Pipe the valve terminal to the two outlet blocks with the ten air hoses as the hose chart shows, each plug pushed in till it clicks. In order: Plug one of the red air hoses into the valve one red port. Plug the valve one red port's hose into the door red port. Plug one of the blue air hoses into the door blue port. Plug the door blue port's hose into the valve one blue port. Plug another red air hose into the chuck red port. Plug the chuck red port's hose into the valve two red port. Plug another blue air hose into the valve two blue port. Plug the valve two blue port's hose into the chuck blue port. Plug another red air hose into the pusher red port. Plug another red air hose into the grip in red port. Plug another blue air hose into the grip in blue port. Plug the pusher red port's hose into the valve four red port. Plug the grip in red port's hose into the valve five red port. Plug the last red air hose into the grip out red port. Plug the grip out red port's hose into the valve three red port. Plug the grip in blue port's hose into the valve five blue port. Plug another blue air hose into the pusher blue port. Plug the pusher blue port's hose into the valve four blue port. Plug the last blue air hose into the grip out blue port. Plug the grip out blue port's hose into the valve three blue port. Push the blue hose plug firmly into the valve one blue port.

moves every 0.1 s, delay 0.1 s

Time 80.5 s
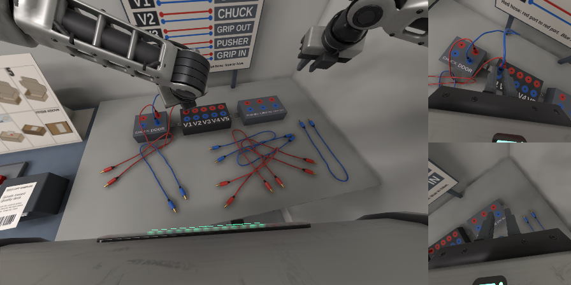C557 R567562353512582556598500480024e616523276 L471582339474571565593500538012e422509298 E497557

L502530506510520503500
L502527502505510501500
L501521500502503500500
L501512500
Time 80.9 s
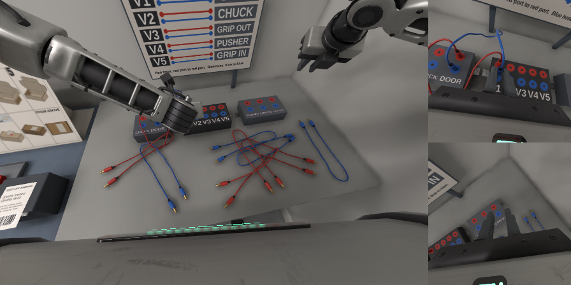C557 R567562353512582556598500480024e616523276 L472594340485564575598500519012e422516299 E497557

hold
hold
hold
hold
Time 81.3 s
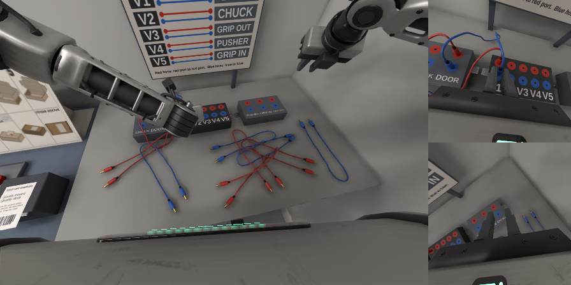C557 R567562353512582556598500480024e616523276 L472595340485564575598500519012e422517300 E497557

L500501501
L500503501
L500506501
L500506500
